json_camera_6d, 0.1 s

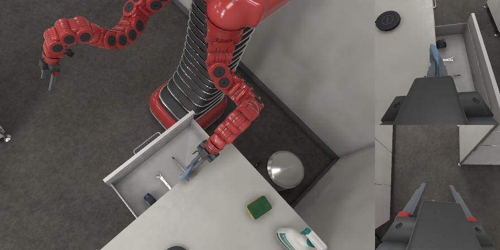R -613 -188 1199, -47 56 68, -59 -77 23, 60. L 15 179 1143, -57 65 50, -65 -73 21, 6. Camera 1395, 9 -35 -93
{"right": {"position": [-0.613, -0.188, 1.199], "rotation": [-0.657, 0.295, -0.694, -0.591, -0.773, 0.231], "gripper": 0.060}, "left": {"position": [0.015, 0.179, 1.143], "rotation": [-0.502, 0.205, -0.840, -0.649, -0.731, 0.209], "gripper": 0.006}}

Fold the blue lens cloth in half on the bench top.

{"right": {"position": [-0.613, -0.188, 1.199], "rotation": [-0.657, 0.295, -0.694, -0.591, -0.773, 0.231], "gripper": 0.060}, "left": {"position": [-0.025, 0.182, 1.155], "rotation": [-0.479, 0.223, -0.849, -0.649, -0.741, 0.172], "gripper": 0.005}}
